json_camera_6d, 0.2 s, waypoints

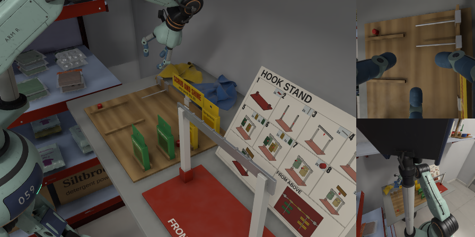R -76 -212 1109, -41 54 73, 90 36 24, 54, tips 0 -35 146, 31 17 146, -30 18 146. Base. Camera 672, -4 -82 -58
{"arm": {"position": [-0.076, -0.212, 1.109], "rotation": [0.134, -0.758, 0.638, 0.900, 0.362, 0.242], "gripper": 0.054, "thumb": [0.000, -0.035, 0.146], "index": [0.031, 0.017, 0.146], "middle": [-0.030, 0.018, 0.146]}, "base": [0.000, 0.000, 0.000]}

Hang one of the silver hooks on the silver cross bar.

{"arm": {"position": [-0.069, -0.225, 1.139], "rotation": [-0.007, -0.737, 0.676, 0.933, 0.239, 0.270], "gripper": 0.054, "thumb": [0.000, -0.036, 0.146], "index": [0.030, 0.018, 0.146], "middle": [-0.030, 0.019, 0.146]}, "base": [0.000, 0.000, 0.000]}
